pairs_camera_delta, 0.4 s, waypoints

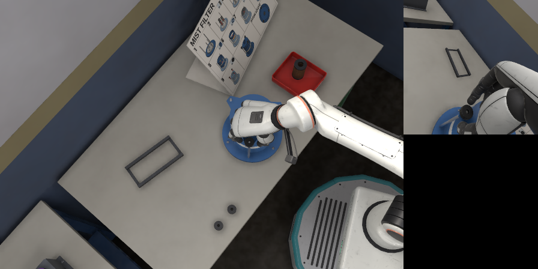R 144 19 1307, 10 31 95, -97 -17 16, 24, tips 21 35 176, 22 98 178, 9 62 105, -14 57 94, -30 55 84. Camera 2308, -9 -31 -95

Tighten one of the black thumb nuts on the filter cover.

position x=+1 y=+0 z=+2 grip=-4 thumb thumb_x=+0 thumb_y=+4 thumb_z=+0 index index_x=-1 index_y=-6 index_z=+0 middle middle_x=+0 middle_y=+0 middle_z=+0 ring ring_x=+0 ring_y=+0 ring_z=-1 little little_x=+0 little_y=+0 little_z=+0
